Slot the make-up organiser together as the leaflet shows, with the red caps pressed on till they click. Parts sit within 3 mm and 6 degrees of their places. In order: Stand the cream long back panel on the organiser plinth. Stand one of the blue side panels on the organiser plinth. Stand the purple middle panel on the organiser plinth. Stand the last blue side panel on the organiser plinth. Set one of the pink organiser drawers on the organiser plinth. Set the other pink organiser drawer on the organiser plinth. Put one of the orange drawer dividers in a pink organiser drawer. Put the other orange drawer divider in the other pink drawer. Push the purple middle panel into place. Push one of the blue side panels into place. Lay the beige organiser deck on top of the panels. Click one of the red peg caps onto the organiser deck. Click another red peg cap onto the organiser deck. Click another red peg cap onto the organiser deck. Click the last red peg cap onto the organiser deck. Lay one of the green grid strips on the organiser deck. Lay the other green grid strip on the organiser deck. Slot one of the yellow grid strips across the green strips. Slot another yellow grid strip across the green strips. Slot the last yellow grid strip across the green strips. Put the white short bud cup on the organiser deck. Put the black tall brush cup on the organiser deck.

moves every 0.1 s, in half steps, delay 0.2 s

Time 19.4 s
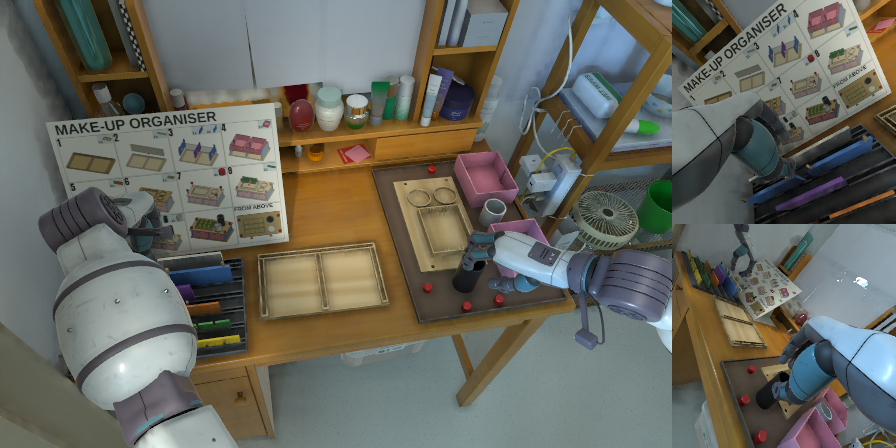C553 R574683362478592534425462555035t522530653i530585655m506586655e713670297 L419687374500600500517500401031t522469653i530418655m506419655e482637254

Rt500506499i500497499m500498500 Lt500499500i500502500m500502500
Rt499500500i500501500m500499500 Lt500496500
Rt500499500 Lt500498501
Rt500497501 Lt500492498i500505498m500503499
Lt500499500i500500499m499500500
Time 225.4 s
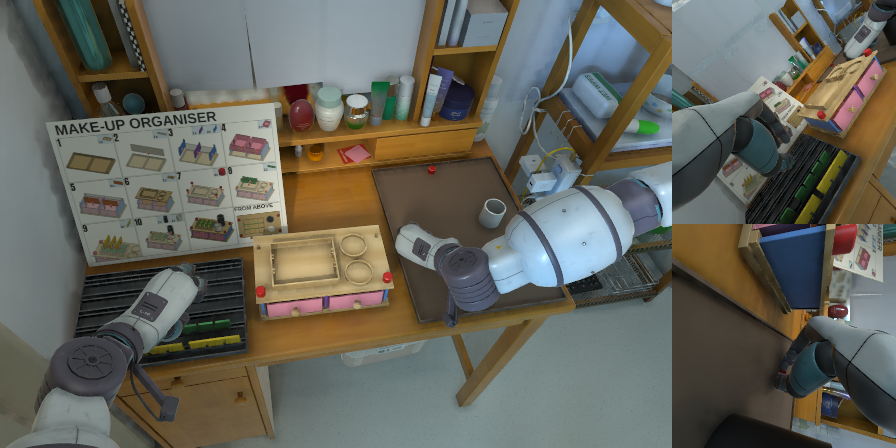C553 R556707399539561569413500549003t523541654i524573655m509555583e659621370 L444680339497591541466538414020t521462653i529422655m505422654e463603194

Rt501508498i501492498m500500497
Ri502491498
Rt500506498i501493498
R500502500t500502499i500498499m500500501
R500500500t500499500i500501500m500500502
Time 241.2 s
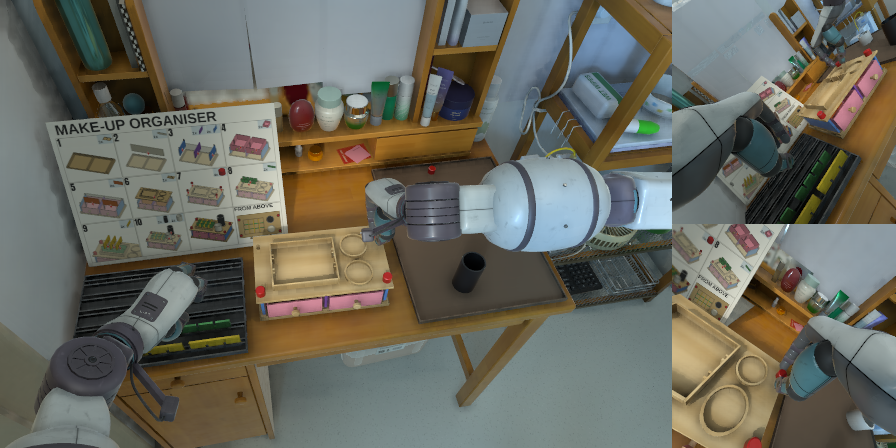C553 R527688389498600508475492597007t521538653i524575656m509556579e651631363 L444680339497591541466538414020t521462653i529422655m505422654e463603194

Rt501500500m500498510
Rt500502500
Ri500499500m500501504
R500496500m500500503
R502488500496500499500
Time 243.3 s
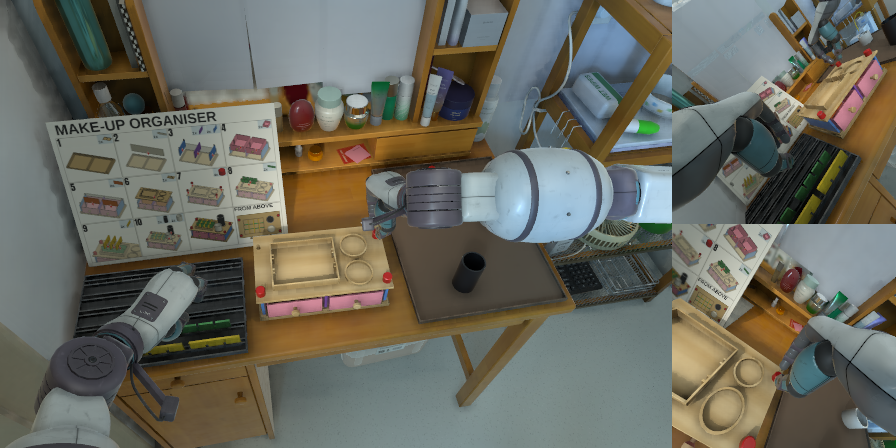C553 R527684389499600504475496597000t522544653i524574655m509554592e651630364 L444680339497591541466538414020t521462653i529422655m505422654e463603194

Rt500503499i500498499
Rt499500500i500500501
Rt500501500i500499500
Rt500504499i501495499m500500499
Rt500499500i500499500m499500501
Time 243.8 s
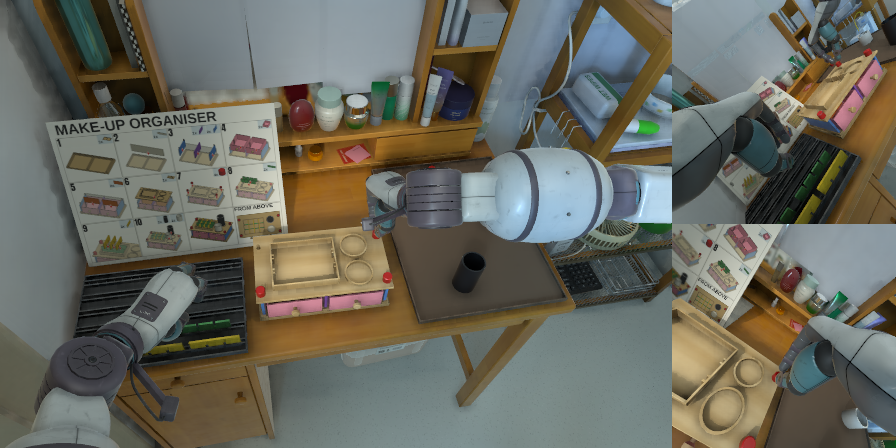C553 R527684389499600504475496597000t521546653i524571655m509554592e651630364 L444680339497591541466538414020t521462653i529422655m505422654e463603194

Rt500499500
Rm500500501
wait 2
R500506500
R500510500
R500512500
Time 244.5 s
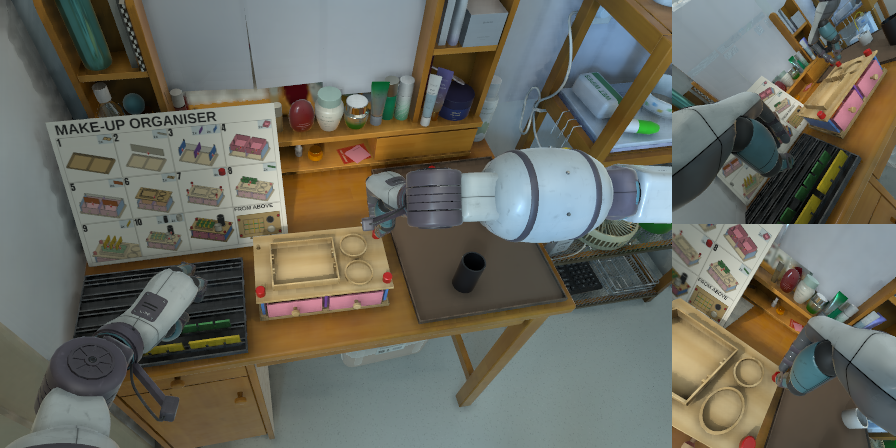C553 R527684389499600504475495597000t522547653i524570655m509554593e651630364 L444680339497591541466538414020t521462653i529422655m505422654e463603194

R500510500
hold
hold
Rt500499501
Ri500499500
hold
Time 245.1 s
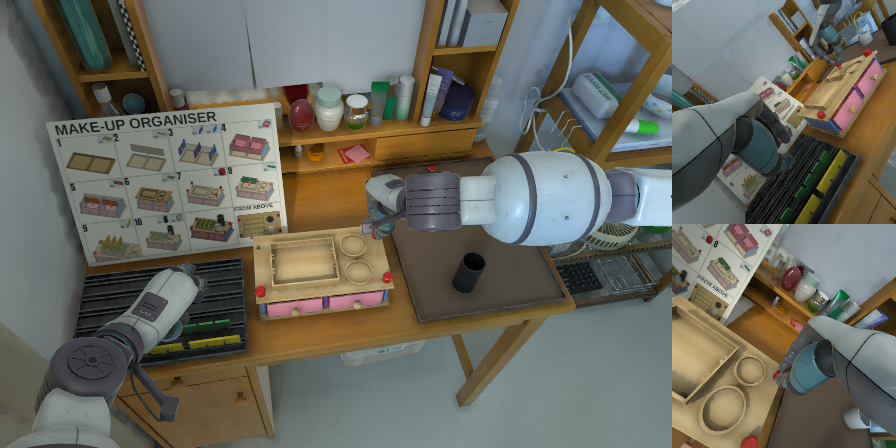C553 R527686389499600505475495597000t521547653i524570655m509554593e651631363 L444680339497591541466538414020t521462653i529422655m505422654e463603194

hold
R500500500
R500496500t500497500i500500499
Rt500493500i500504499
R500498500t500489500i499509499
Rt500490500i499511500
Rt500492500i499510501
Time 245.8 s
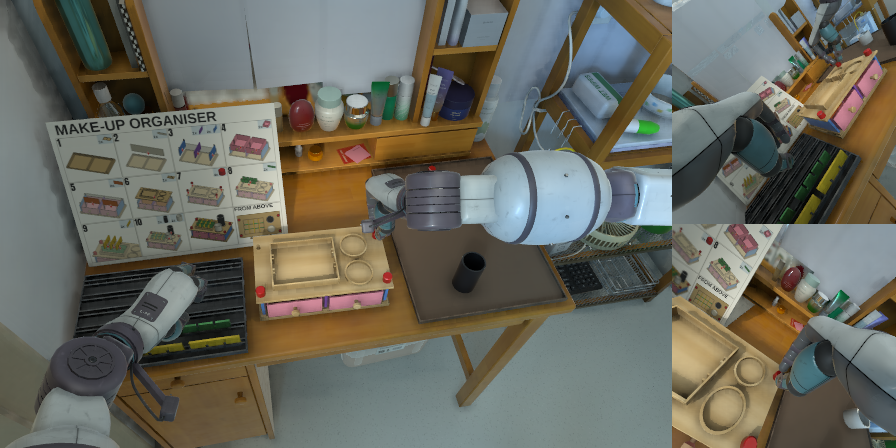C553 R527685389499600504475496597000t521543653i524572654m509554593e651631363 L444680339497591541466538414020t521462653i529422655m505422654e463603194

hold
Ri499503500
hold
hold
hold
R500502500
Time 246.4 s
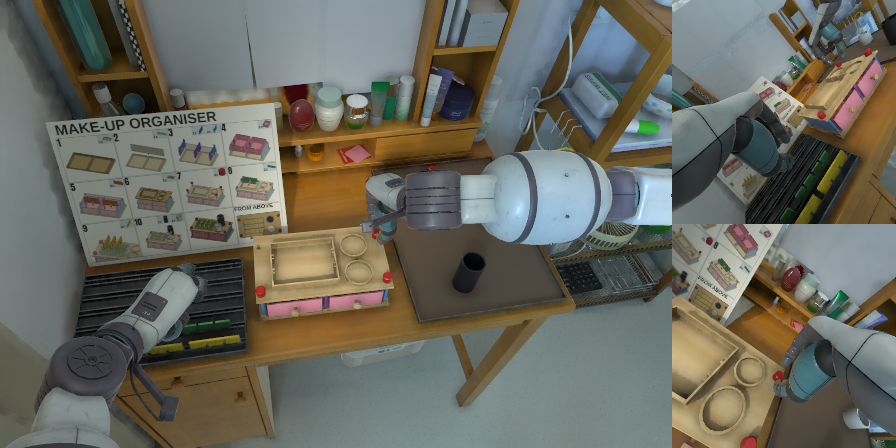C553 R527685389499600504475495597015t521533653i523583655m509554593e651631363 L444680339497591541466538414020t521462653i529422655m505422654e463603194

R500508500e500496502
R500514500
R500516500
R500518498
hold
R500506500
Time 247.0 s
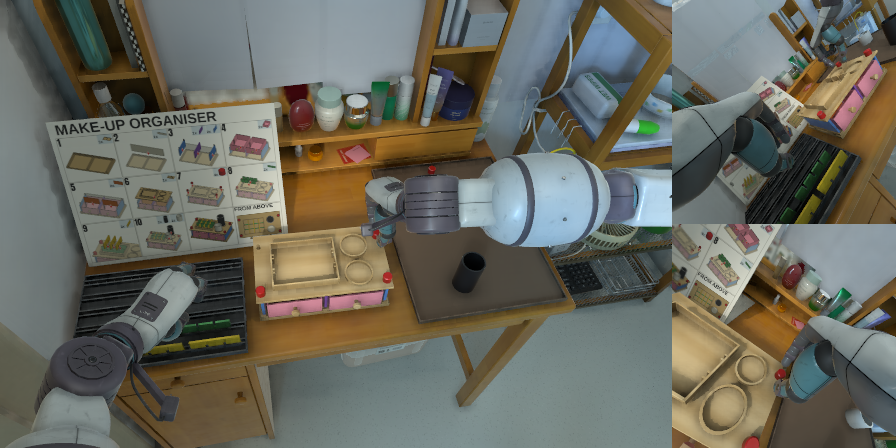C553 R527688389499600504475496597015t521533653i523583655m509554593e651631363 L444680339497591541466538414020t521462653i529422655m505422654e463603194

hold
Rt500504500i500497500
Rt500505500i500496500
hold
Rt501505500i501496500
Rt501506500i500496500
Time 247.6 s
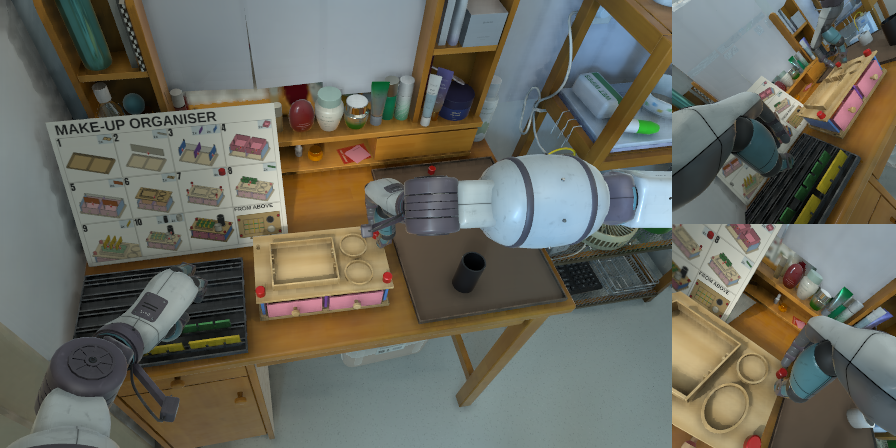C553 R527688389499600504475496597012t520535653i523581655m509554593e651631363 L444680339497591541466538414020t521462653i529422655m505422654e463603194

Ri500496500
Rt501506500i500501500
Rt501507500i500501500
Rt501507499
Rt501508499
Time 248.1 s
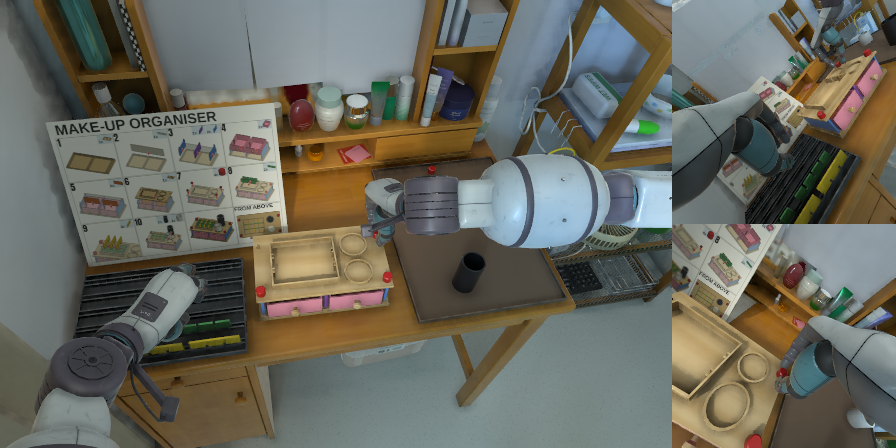C553 R527688389499600504475496597007t521539654i523578655m509554593e651631363 L444680339497591541466538414020t521462653i529422655m505422654e463603194

Rt501508499
Rt500503499i500498500
Rt501506498i501494499m500500498
Rt501509497i501491498m500499496
Rt501511496i501490497
Rt501511497m500500496
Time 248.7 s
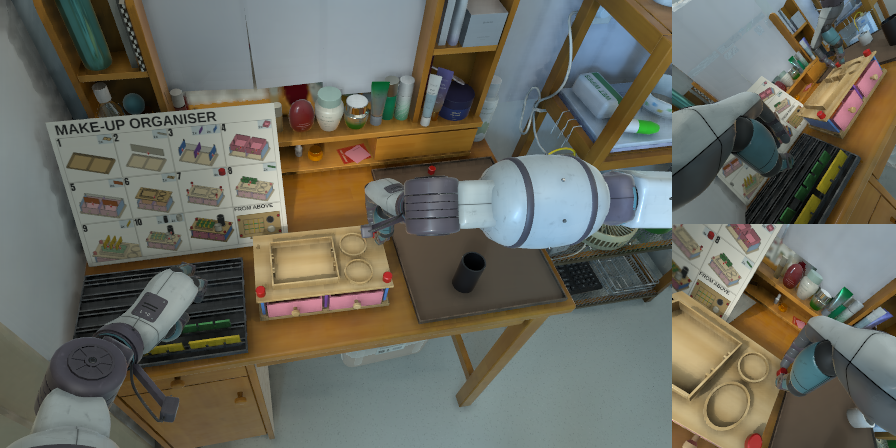C553 R527688389499600504475496597002t521543654i524577655m509554591e651631363 L444680339497591541466538414020t521462653i529422655m505422654e463603194

Rm500500496
Rm500500496
Rm500500496
hold
Rm500500496
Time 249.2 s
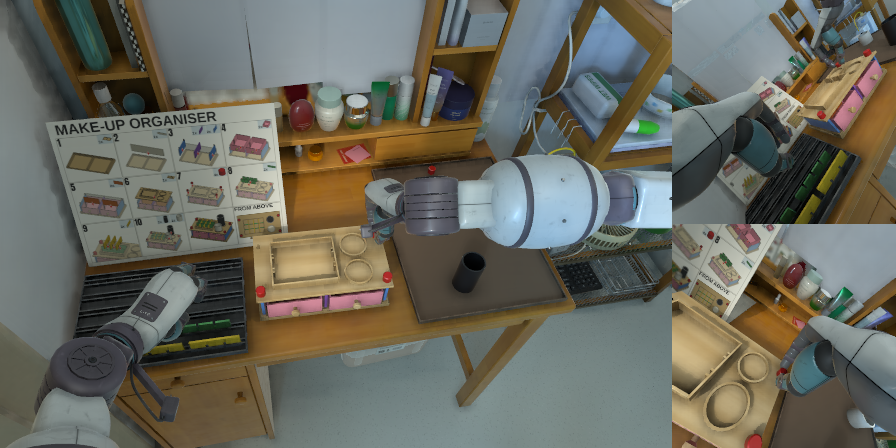C553 R527688389499600504475496597001t521544653i524577655m509554586e651631363 L444680339497591541466538414020t521462653i529422655m505422654e463603194

hold
Rm500500496
hold
Rm500501498
hold
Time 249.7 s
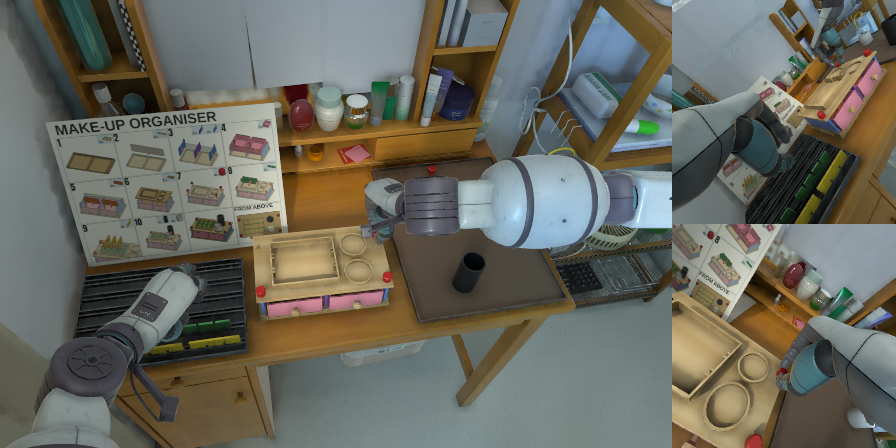C553 R527688389499600504475496597001t521544653i524577655m509554580e651631363 L444680339497591541466538414020t521462653i529422655m505422654e463603194

hold
R503502504t502513496i502490497m500501499
R503498504i502489497
hold
hold
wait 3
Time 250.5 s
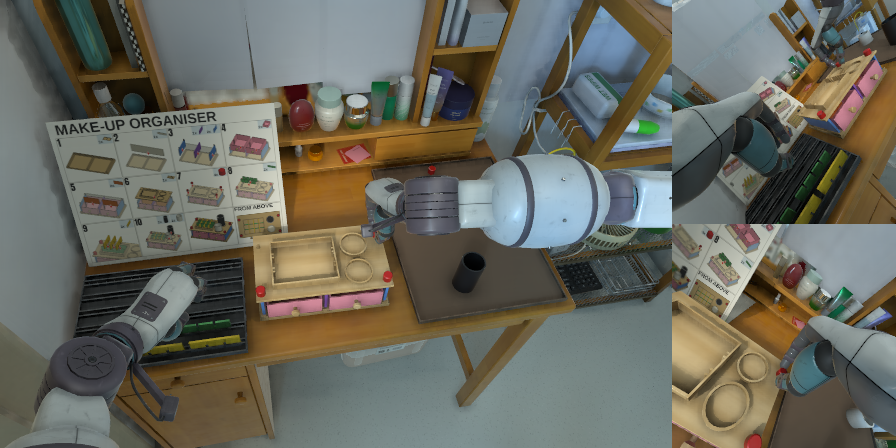C553 R527688389499600504475496597002t521544653i524577655m509556578e651631363 L444680339497591541466538414020t521462653i529422655m505422654e463603194

hold
hold
R500494500
R500492500
R498492500
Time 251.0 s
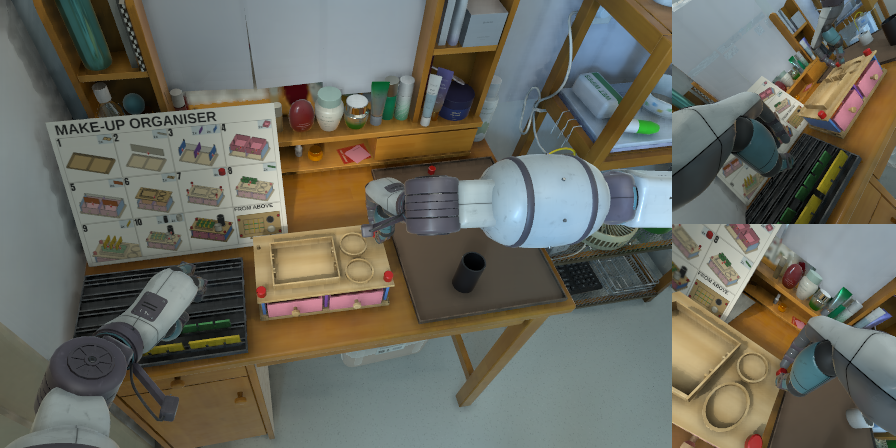C553 R527688389499600504475496597002t521544653i524577655m509556578e651631363 L444680339497591541466538414020t521462653i529422655m505422654e463603194

hold
hold
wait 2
R500504500
R500508500
R500510500
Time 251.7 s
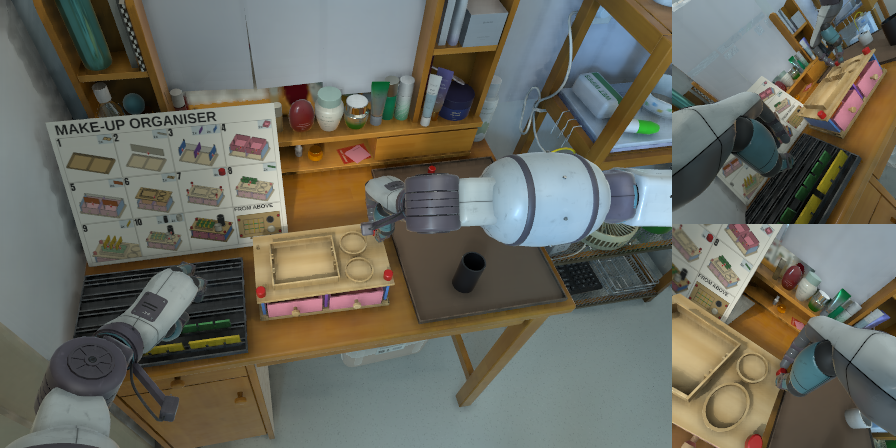C553 R527687389499600504475496597002t521544653i524577655m509556578e651631363 L444680339497591541466538414020t521462653i529422655m505422654e463603194

R500508502t501510497i501492498
Rt500503499i500497499
R502500502t500499500i500501500
hold
R500500500i500501500
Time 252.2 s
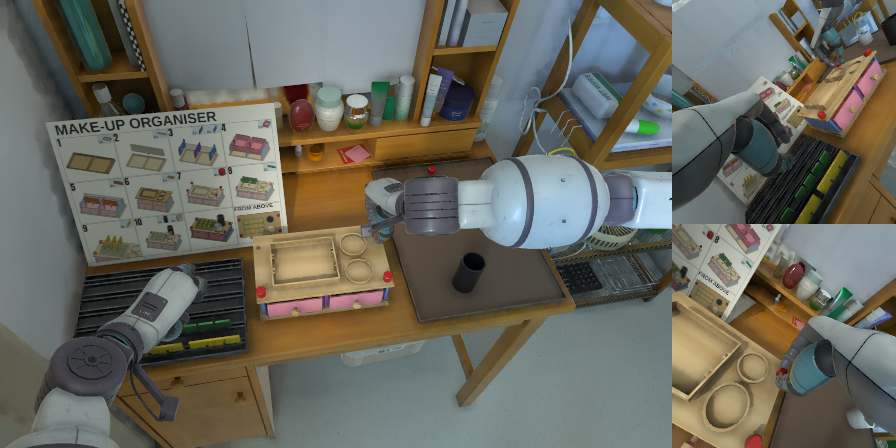C553 R527688389499600504475496597003t521543653i524577655m509556578e651631363 L444680339497591541466538414020t521462653i529422655m505422654e463603194

R498498500t500499500i500501500
R500494500i500501500
R503480506t500495500i499504500m500500501
R508468515500502500500t500491499i499505500m500499507e506482513
R519474531498514502500t500493500m500498509e510486511
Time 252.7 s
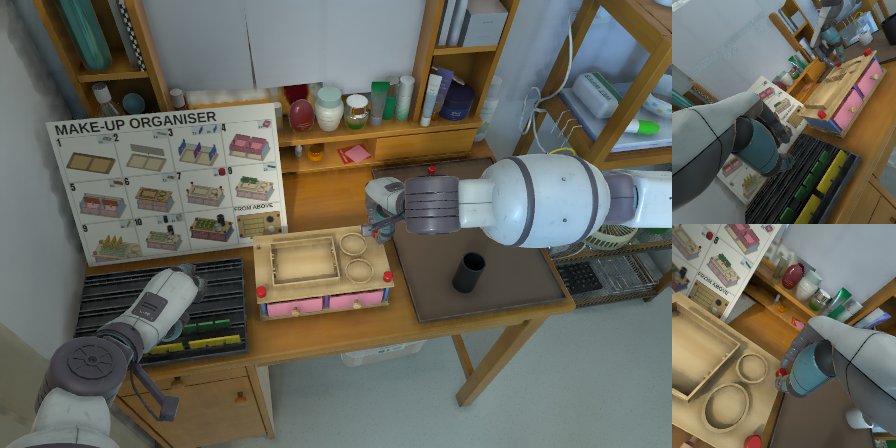C553 R527687389499600504475496597006t521541654i524579655m509556578e651631363 L444680339497591541466538414020t521462653i529422655m505422654e463603194

R530490548499526504500i500501500m500499510e511498504
R535502555499534504500i500499500m500498505e508506499
R533504555499536506500m500499504e503506495
R533504555501536506500m500500503
R535508553501536504500
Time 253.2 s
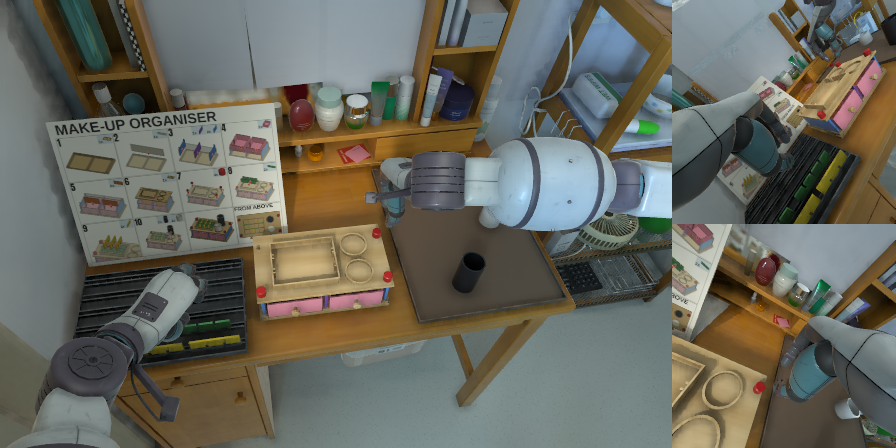C553 R533683400496600504495496600014t521533654i523583655m509553589e653630365 L444680339497591541466538414020t521462653i529422655m505422654e463603194

R533510551501536504500
R531510552503536506500m499501501
R531512552503536506500
R533512551503536504500e489502498
R533510551503536504500e488498500
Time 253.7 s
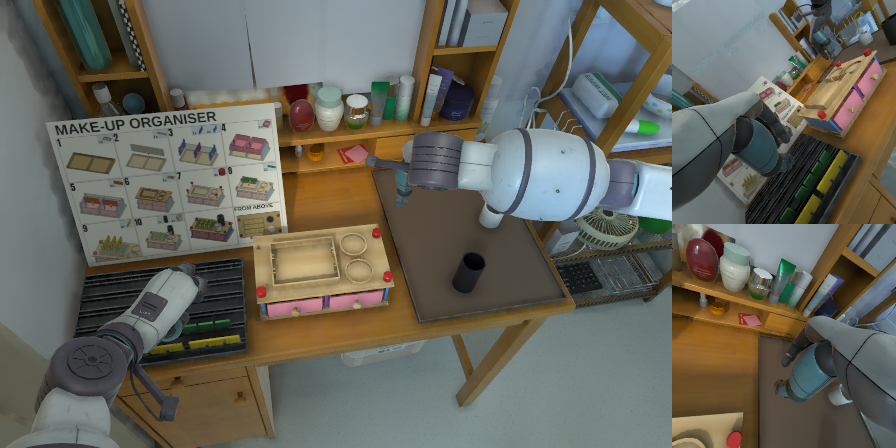C553 R542685414492600506528497596014t521533654i523582655m509554592e653632363 L444680339497591541466538414020t521462653i529422655m505422654e463603194

R531510552505536505500e486500498
R530514550505536505500
R532516549505536503500
R532516549505536503500
R530516550505536503500
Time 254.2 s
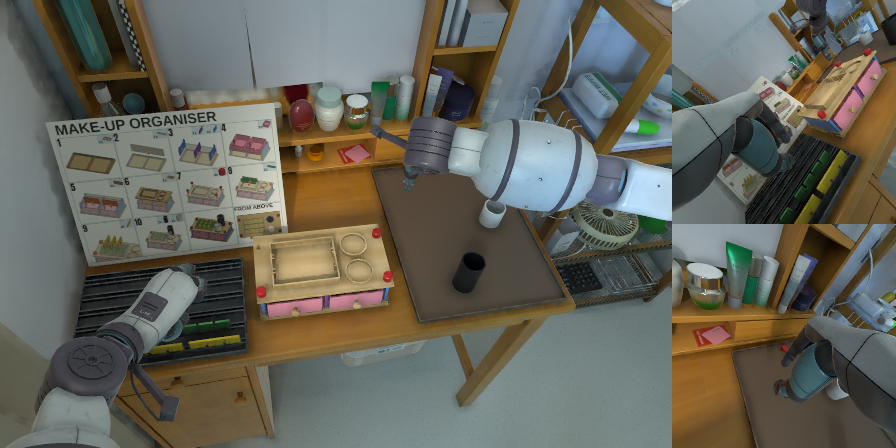C553 R551689429490599512561497579014t521533654i523582655m508554592e649633361 L444680339497591541466538414020t521462653i529422655m505422654e463603194

R530516550505536503500
R530518550507536503500
R530520548507536503500
R530522548507536503500e459484498
R525522543506534501500e455480499
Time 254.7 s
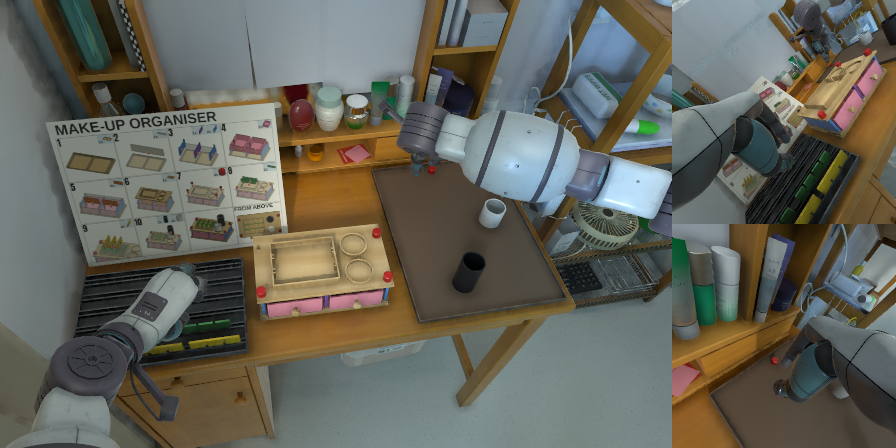C553 R560694443491598518584497555014t521533654i523582655m508554592e641632360 L444680339497591541466538414020t521462653i529422655m505422654e463603194

R522524537506528501500e453482497
R515526528504518501500
R511522518502510500500
R507516507502504500500
hold
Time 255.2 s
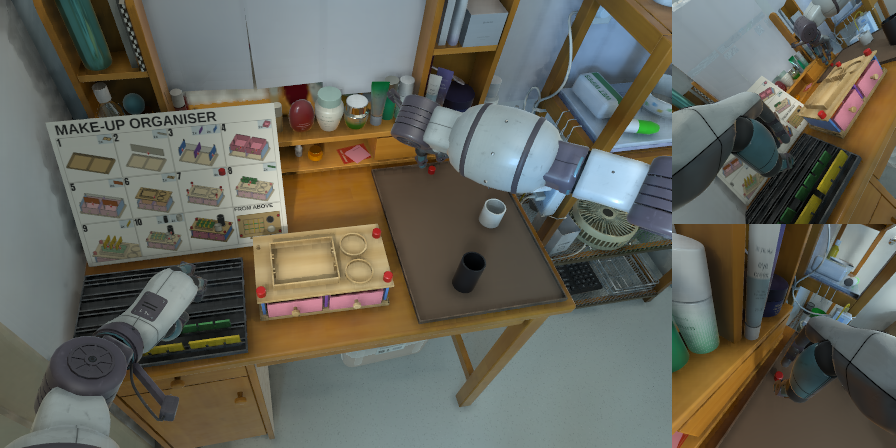C553 R565700452495597523594497535014t521533654i523582655m508554592e630628359 L444680339497591541466538414020t521462653i529422655m505422654e463603194

hold
hold
hold
R505510503
R509520505
